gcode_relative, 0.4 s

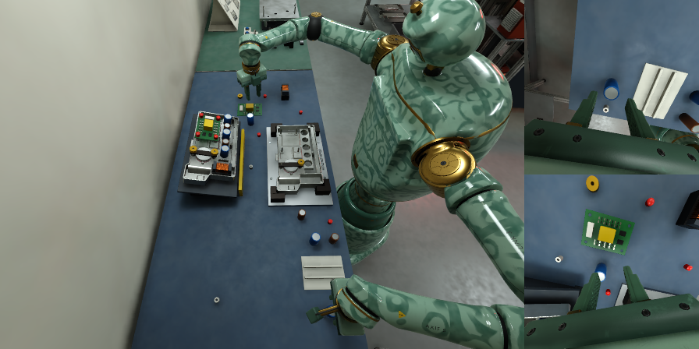R 550 -304 124, -1 1 -100, -88 -47 1, 39. L 321 504 89, 0 0 -100, 1 -100 0, 47. Base. Camera 504 557 819, 1 -55 -84, -100 0 -1

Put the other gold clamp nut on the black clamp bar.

T1 G91 G1 X46.3 Y-84.6 Z-2.3 A0.0 B-0.1 C11.1 S42.1
